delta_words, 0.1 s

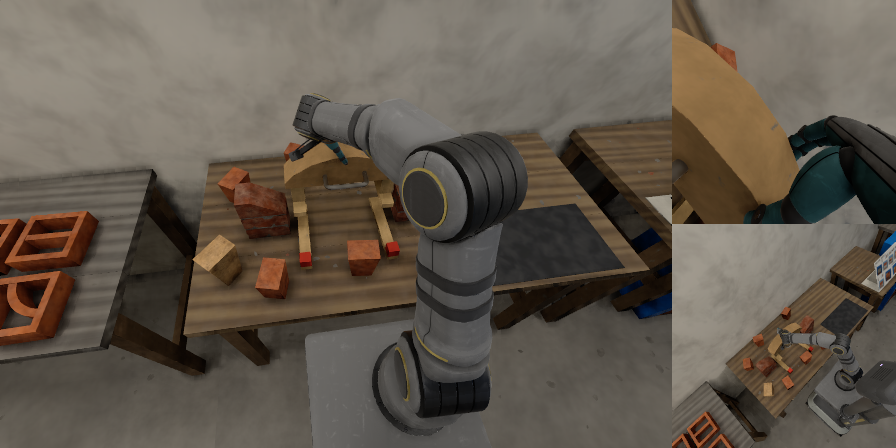R 15 485 559, 42 90 8, -15 -2 99, 62, tips 14 3 105, 18 77 106, 4 77 105. Base. Head -8 55. Camera 772, 0 82 57, 100 0 0

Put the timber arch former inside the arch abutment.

R left 1 down 55 near 1 tipaway 0 close 15t500536494i499478499m500486498 B500500500
